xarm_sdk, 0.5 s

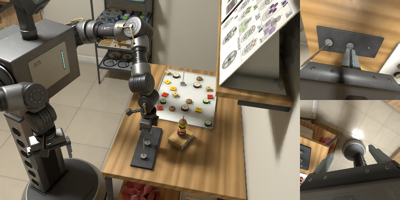R 403 -309 224, 0 0 -100, -57 -82 0, 110. L 574 85 87, 0 0 -100, -23 97 0, 4. Base. Camera 1005 -741 1053, -35 69 -63, 88 48 3
right.set_servo_cartesian([402.8, -309.4, 223.6, -180.0, 0.1, -34.9])
right.set_gripper_position(850)
left.set_servo_cartesian([574.1, 84.8, 87.0, 180.0, 0.1, -166.8])
left.set_gripper_position(34)
base.move(0.0, 0.0, 0.0)

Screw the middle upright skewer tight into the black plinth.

right.set_servo_cartesian([402.4, -309.4, 223.7, -179.9, 0.1, -34.9])
left.set_servo_cartesian([574.2, 84.7, 88.8, 180.0, 0.1, -166.7])
left.set_gripper_position(150)
